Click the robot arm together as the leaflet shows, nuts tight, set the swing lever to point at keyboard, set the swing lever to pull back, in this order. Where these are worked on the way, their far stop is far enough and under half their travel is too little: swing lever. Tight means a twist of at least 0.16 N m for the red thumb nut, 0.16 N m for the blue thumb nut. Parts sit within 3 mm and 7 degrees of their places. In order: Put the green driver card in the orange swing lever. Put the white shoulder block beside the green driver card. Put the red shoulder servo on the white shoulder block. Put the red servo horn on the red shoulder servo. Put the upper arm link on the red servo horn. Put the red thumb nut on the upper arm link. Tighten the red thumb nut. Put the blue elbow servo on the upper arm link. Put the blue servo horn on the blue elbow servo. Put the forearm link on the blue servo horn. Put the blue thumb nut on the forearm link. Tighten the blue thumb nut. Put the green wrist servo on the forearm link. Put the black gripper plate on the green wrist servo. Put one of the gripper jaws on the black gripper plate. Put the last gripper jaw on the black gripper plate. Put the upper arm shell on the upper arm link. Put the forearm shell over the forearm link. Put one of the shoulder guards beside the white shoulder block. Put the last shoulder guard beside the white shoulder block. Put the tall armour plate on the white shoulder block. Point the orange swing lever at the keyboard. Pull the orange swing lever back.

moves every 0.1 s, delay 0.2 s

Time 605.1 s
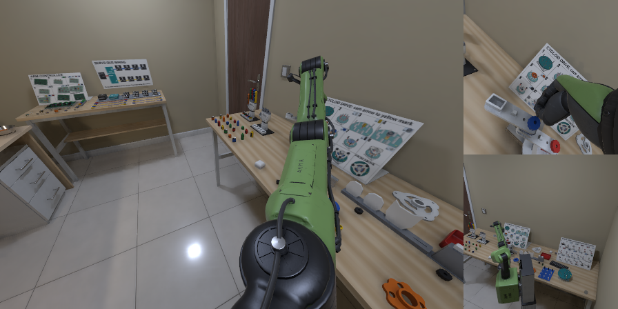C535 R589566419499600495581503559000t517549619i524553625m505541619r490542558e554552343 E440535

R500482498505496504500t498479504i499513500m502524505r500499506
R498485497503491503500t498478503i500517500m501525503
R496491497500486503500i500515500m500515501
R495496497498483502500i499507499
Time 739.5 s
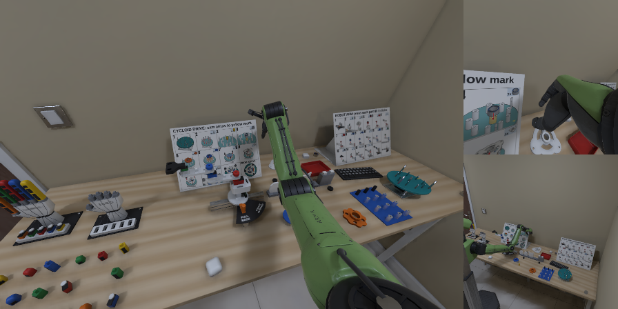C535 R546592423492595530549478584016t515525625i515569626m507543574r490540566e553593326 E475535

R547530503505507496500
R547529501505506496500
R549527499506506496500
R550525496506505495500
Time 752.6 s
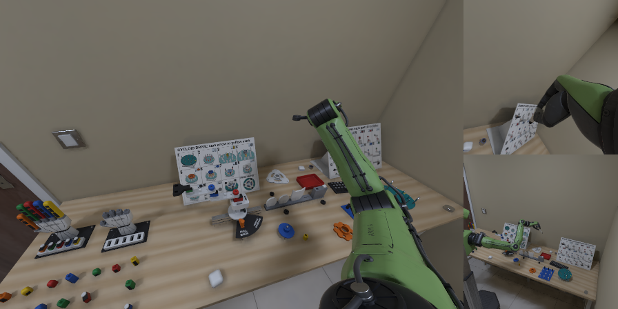C535 R598565400545580541543441568002t515535624i516559626m507545563r490544555e592585309 E475535

Rt503511497
hold
hold
R499499500
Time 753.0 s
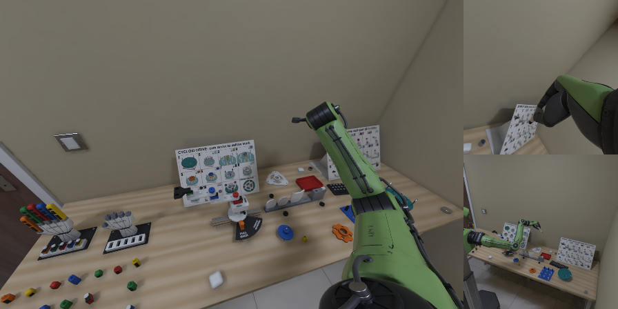C535 R598567400545580541543441568002t517535625i516559626m507545563r490544555e592585308 E475535

R499499500 B494500504
B483500513
R500499498 B470499525
R500497495 B458499536
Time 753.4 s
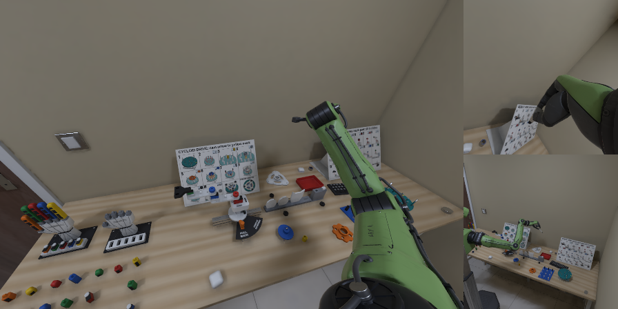C535 R598567400545580540543441568002t517535625i516559626m507545563r490544555e593585307 E475535

R499497496t500511496 B448498543
B441497549
R500500500 B436497554
B433497554
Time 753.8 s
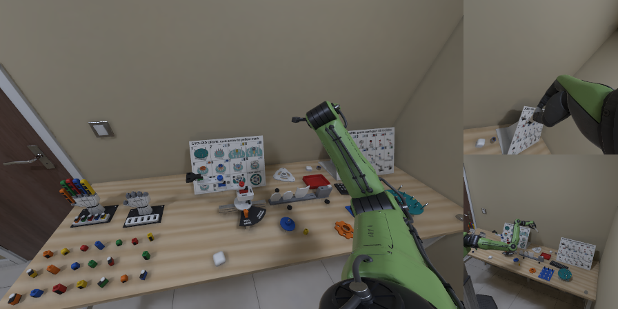C535 R597566400545580541543441568002t516535624i516559626m507545563r490544555e592585309 E475535

B435497553
B439497551
R499500501500500500500 B446497545
B454498538
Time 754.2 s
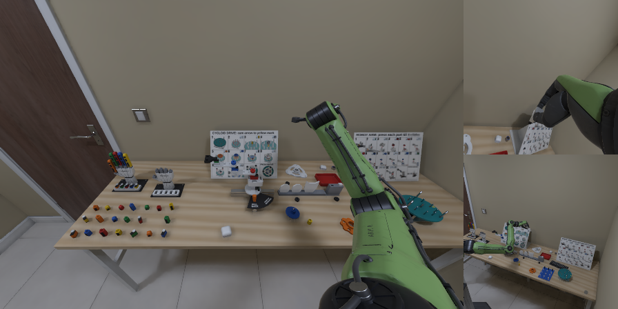C535 R597566400545580541543441568002t516535624i516559626m507545563r490544555e592585310 E475535

B466499527
R500501502 B478499516
R501501502 B491499509
B499500514
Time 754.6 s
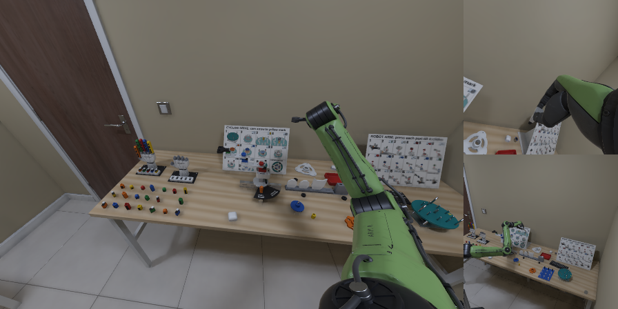C535 R597566400545580541543441568002t516535624i516559626m507545563r490544555e592585310 E475535

B501500529
R497500502 B500500547
B500500555
B500499551
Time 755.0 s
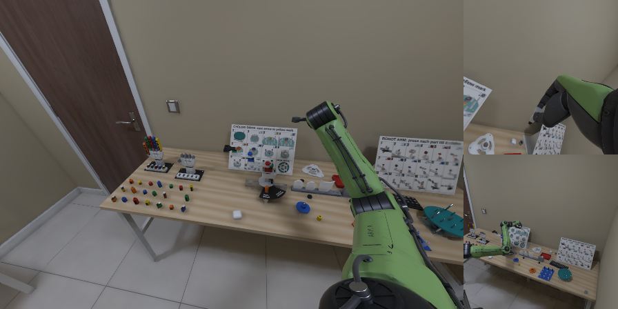C535 R597567400544580541543441568002t516535624i516559626m507545563r490544555e592585308 E475535

B500499537
B500499517
R502500499
R502500498
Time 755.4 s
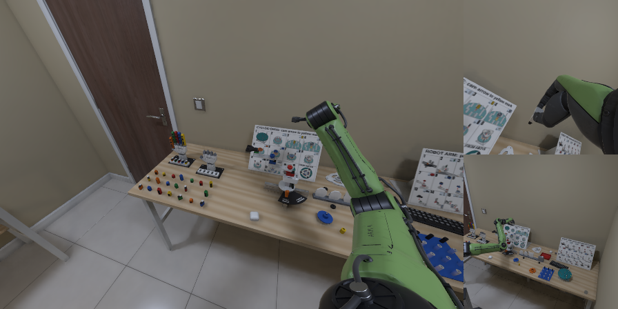C535 R597566400545580541543441568002t516535624i516559626m507545563r490544555e593585308 E475535

hold
hold
hold
R500501500 B500500500
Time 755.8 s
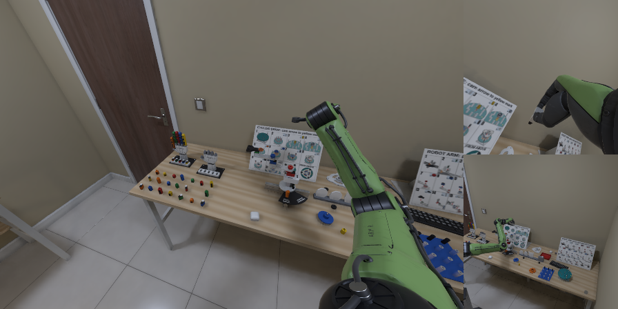C535 R597566400545580541543441568002t516535624i516559626m507545563r490544555e592585309 E475535

R500505499e500505500
R500507499e500508500
R500506500
hold
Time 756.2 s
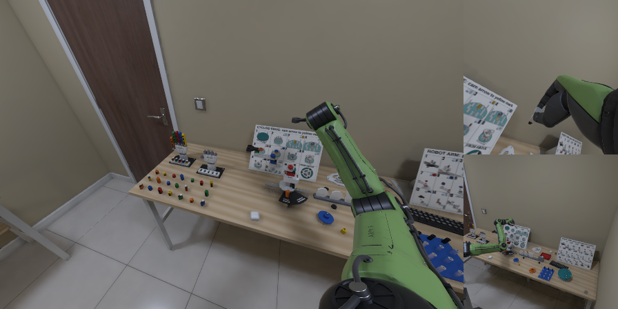C535 R597566400545580541543441568002t516535624i516559626m507545563r490544555e592585309 E475535

hold
hold
R495509508498500506500
R488520518495500512500
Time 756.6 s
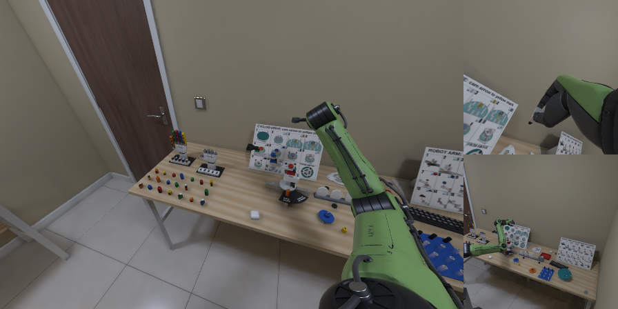C535 R598567400545580541543441568002t516535624i516559626m507545563r490544555e592585308 E475535

R478526525493499516500
R471526526492498516500
R463523524492496515500t500511497i501488495
R459519523493495514500
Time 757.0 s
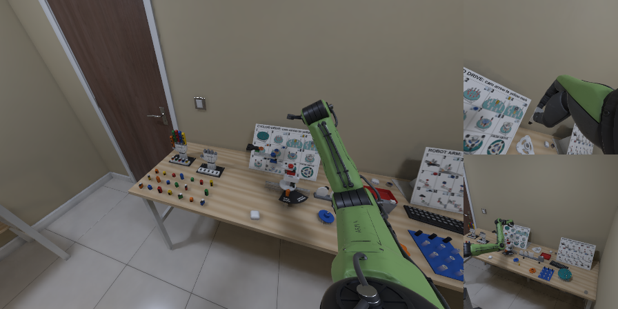C535 R589577408527590533553457574002t516535624i516559626m507545563r490544555e579588317 E475535

R455515521494494512500
R452511519494493511500
R450508516494492510500
R450504514494492509500
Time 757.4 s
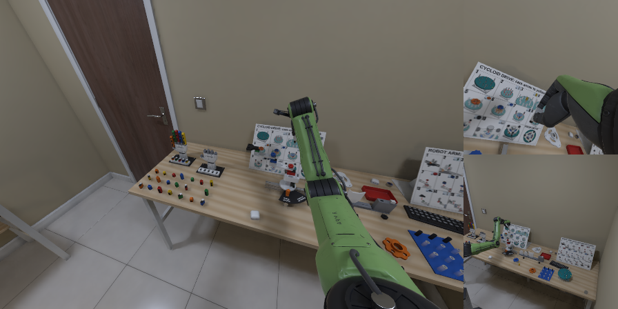C535 R570584417507597525552475582002t515534625i516558625m507545563r490544555e563587325 E475535

R449501512494492508500
R448499510495491507500
R447497508495491506500
R448495506496491506500
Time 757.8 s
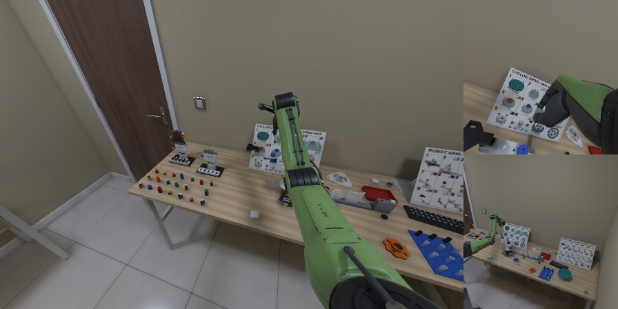C535 R548585422493598516544488589002t515534625i516558625m507545563r490544555e549581331 E475535

R453493503496492505500
R459494501497493504500
R472501501498495502500
R485509500499497500500
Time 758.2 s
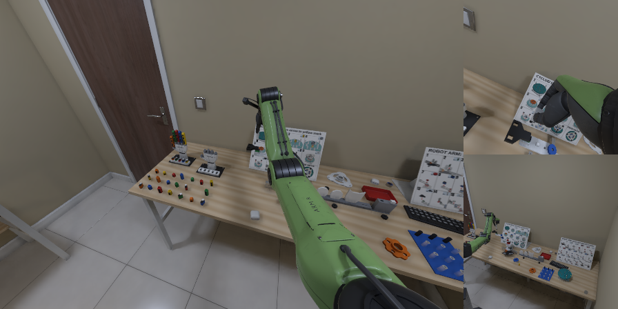C535 R529583423485598509534497594002t515534625i516558625m507545563r490544555e537575333 E475535

R495509500
hold
hold
R499499500
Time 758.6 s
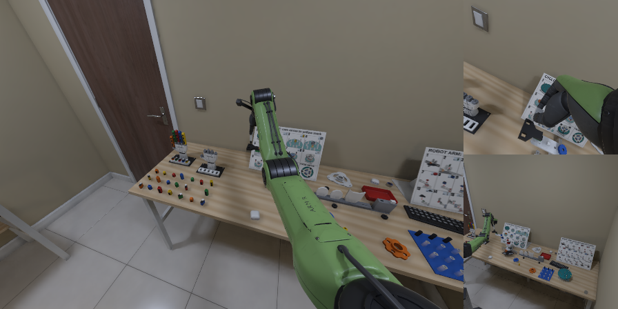C535 R525586423485599508532497595002t515534625i516558625m507545563r490544555e535576333 E475535

hold
R499498501499500501500
R498497502498500501500
hold
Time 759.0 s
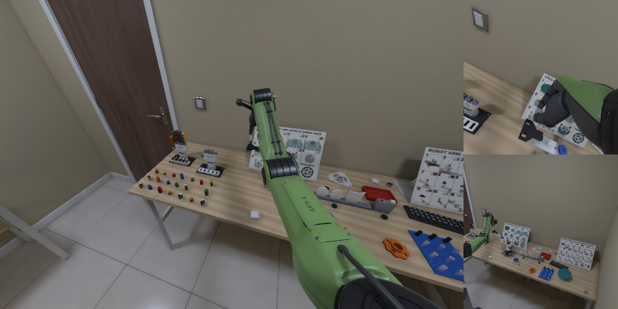C535 R525585423485599507532498595002t515534625i516558625m507545563r490544555e535575333 E475535

R499498500t502512496i502490497
hold
hold
R500498501498500501500
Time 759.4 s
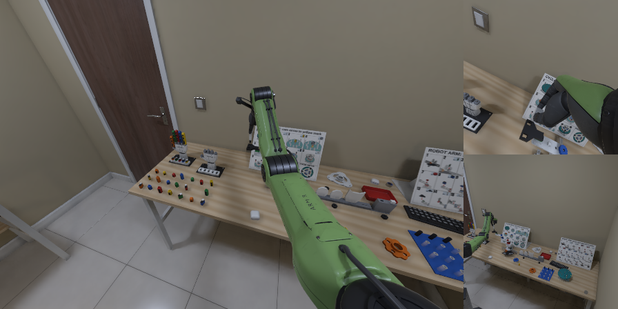C535 R524585423484599506531499595002t516535624i516559625m507545563r490544555e535573333 E475535

R501497502496500501500
hold
hold
R500500500
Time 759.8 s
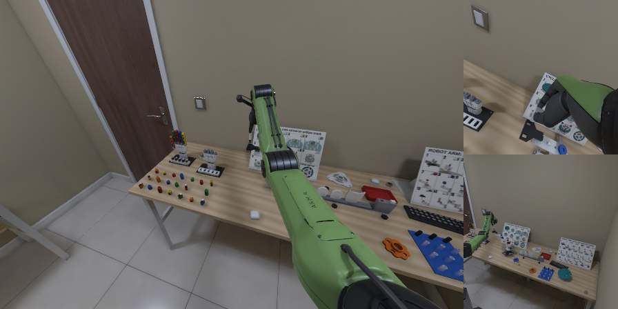C535 R524584424483598502531503595002t516535624i516559625m507545563r490544555e534569334 E475535

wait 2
R500504500e499505501
R500510500e499510501
R500513500e499513501
R500508500e499509501
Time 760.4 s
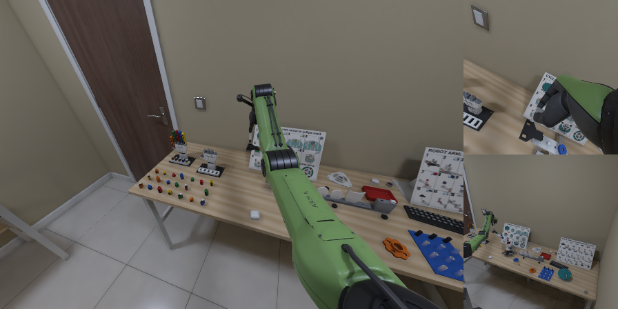C535 R524584424483598503531503595002t516535624i516559625m507545563r490544555e534570334 E475535

Re499503501
hold
hold
hold
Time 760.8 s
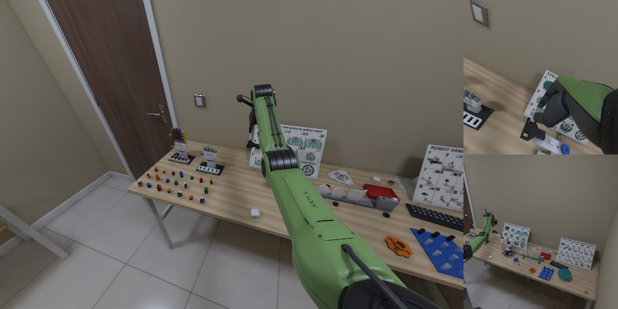C535 R524584424483598503531503595002t516535624i516559625m507545563r490544555e534570334 E475535

hold
R500503500e500504500
R499510500e499511501
R499518500e500518500
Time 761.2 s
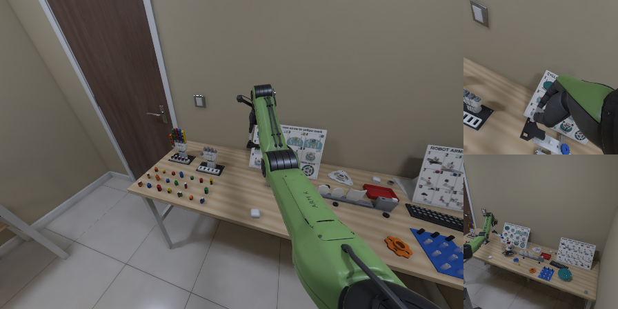C535 R524584424483598503531503595002t516535624i516559625m507545563r490544555e534570334 E475535

R500523500e500522500
R500524500e500523500
R500521500e500521500
R500516499e500517500
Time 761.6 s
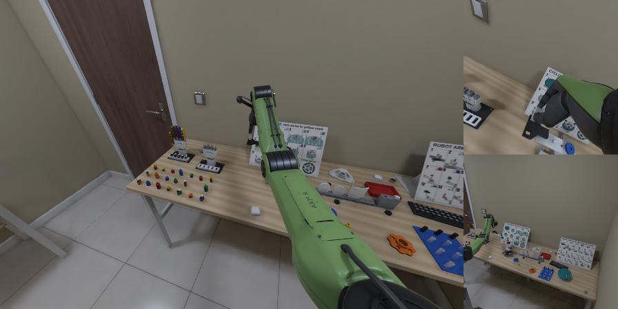C535 R524585424483599502531503595002t516535624i516559625m507545563r490544555e534572334 E475535

R500509499e499512501
Re500505502
hold
hold
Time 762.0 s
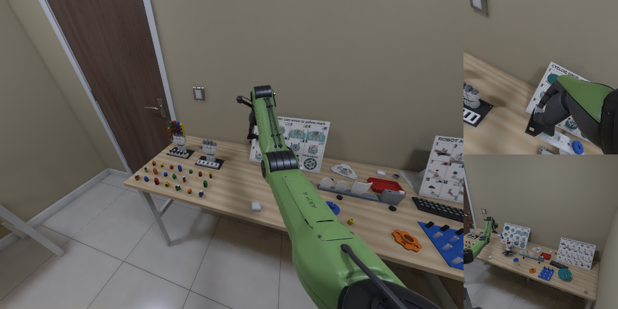C535 R524584424483598503531503595002t516535624i516559625m507545563r490544555e534570334 E475535

hold
Rt501509498i501490497
Rt500504499i500496499
Rt500499500i500501500
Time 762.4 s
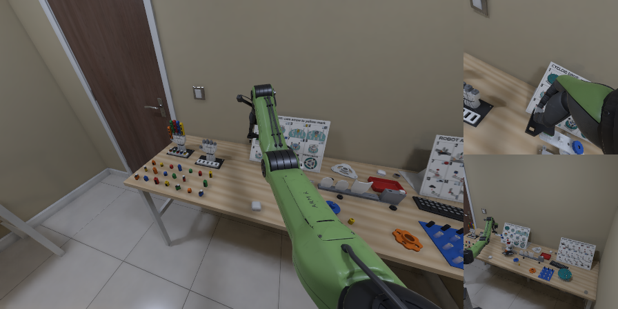C535 R524584424483598503531503595002t516535624i516559625m507545563r490544555e534570334 E475535

Rt500498500i500502500
Rt500497500i500503500
Rt500497500i500504500
Rt500496500m500498503r500498504
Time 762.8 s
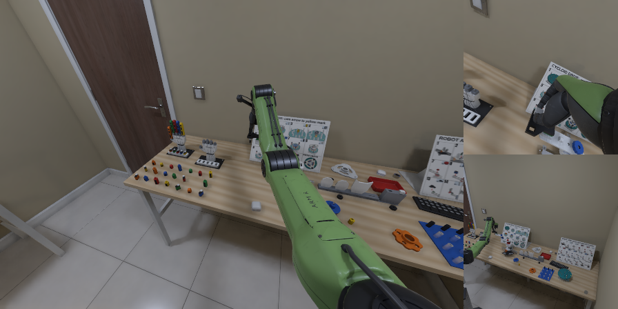C535 R524584424483598503531503595006t515532625i516562626m507545563r490544555e534570334 E475535

Ri499503500m500497505r500499505
Rt500498500m500498507r500499505
Rm500500504r500499505
R500499500t500499500m500500503r500499505
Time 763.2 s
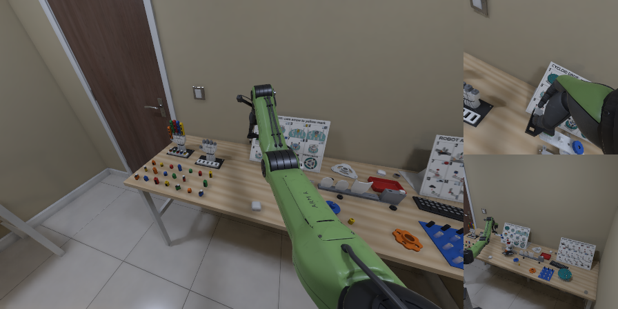C535 R524584424483598503531503595010t515529625i515566626m507542568r490542560e534570334 E475535

R500494500m500500502r500499504
R500489500500499501500m499500502r500499502
R501490503m499500502r500499501
R502495508501499501500
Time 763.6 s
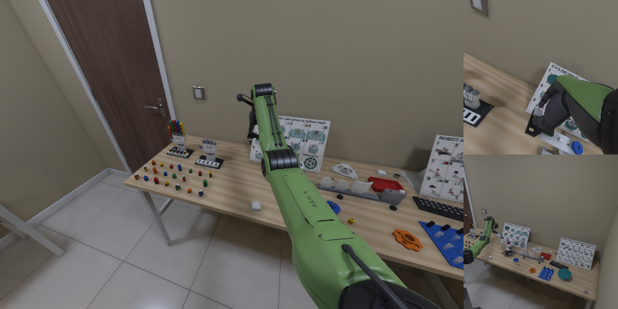C535 R524582424482598502531503595011t515528625i515566626m507542571r490541565e534568334 E475535

R503499511m500501502
R504500511501499501500
R503502507
R501504502m500501501
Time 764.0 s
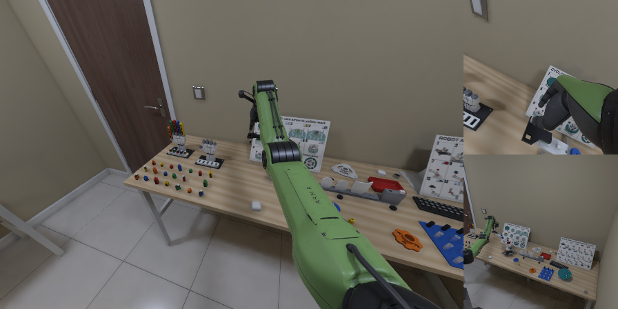C535 R526581428481598503530503595012t515528625i515566626m506543573r490540566e534561335 E475535

R500505500
R499506500500501500500
R500507500
R500509500
